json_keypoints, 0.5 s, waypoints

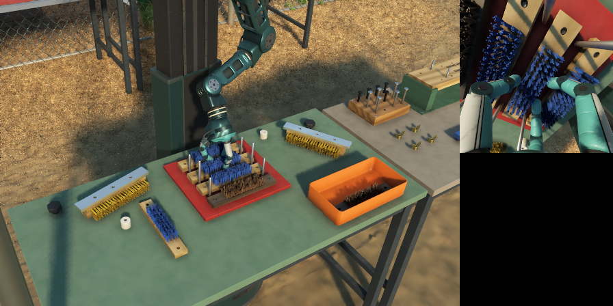R 165 -85 53, 3 0 -100, -98 17 -3, 48, tips 0 -39 153, 25 15 151, -25 15 151. Base. Camera 1107 -924 1044, -58 54 -61, 66 75 4
{"arm": {"points": [162.1, -84.6, 172.7, 198.8, -91.0, 53.6, 131.7, -79.3, 51.8], "thumb": [0.0, -38.7, 153.0], "index": [25.3, 14.6, 150.9], "middle": [-25.3, 14.6, 150.7]}, "base": [0.0, 0.0, 0.000]}

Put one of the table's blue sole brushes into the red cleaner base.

{"arm": {"points": [164.2, -85.2, 187.4, 202.2, -91.7, 68.1, 130.7, -79.2, 66.7], "thumb": [0.0, -39.7, 153.0], "index": [27.1, 15.7, 150.9], "middle": [-27.2, 15.7, 150.6]}, "base": [-0.1, 0.0, 0.000]}
